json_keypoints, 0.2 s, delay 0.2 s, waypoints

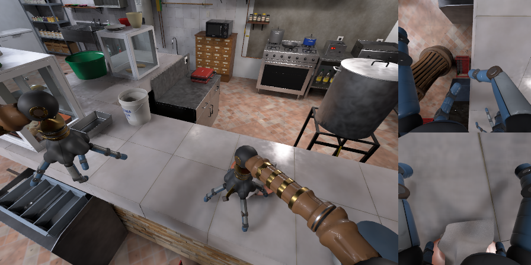R 409 -693 13, -1 1 -100, 95 -32 -1, 195, tips 0 -137 159, 136 0 162, 0 138 162, -138 0 162. L 628 -146 241, 0 0 -100, 100 0 0, 32, tips 0 26 179, 146 0 157, 0 -26 179, -144 0 159. Camera 88 -375 771, 70 -30 -65, -40 -92 -1
{"right": {"points": [409.4, -693.8, 133.2, 306.9, -658.0, 14.0, 510.7, -727.7, 12.4], "thumb": [0.0, -136.6, 158.9], "index": [136.5, 0.0, 162.4], "middle": [0.0, 138.2, 161.5], "ring": [-137.6, -0.3, 161.8]}, "left": {"points": [628.0, -146.4, 360.7, 654.0, -146.2, 240.7, 601.6, -146.3, 240.8], "thumb": [0.0, 25.9, 178.8], "index": [146.0, 0.0, 157.4], "middle": [-0.1, -26.2, 178.9], "ring": [-144.0, 0.0, 159.4]}}

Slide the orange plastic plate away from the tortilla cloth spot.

{"right": {"points": [417.3, -751.3, 133.2, 316.1, -711.0, 14.3, 516.3, -790.5, 12.2], "thumb": [0.0, -136.5, 159.0], "index": [137.9, 0.0, 161.2], "middle": [-0.2, 138.1, 161.8], "ring": [-138.0, 0.0, 161.5]}, "left": {"points": [628.0, -146.5, 360.1, 654.5, -145.7, 240.1, 601.6, -145.9, 240.0], "thumb": [0.0, 26.4, 178.5], "index": [145.6, 0.0, 157.5], "middle": [-0.4, -27.1, 178.3], "ring": [-146.3, 0.0, 157.8]}}
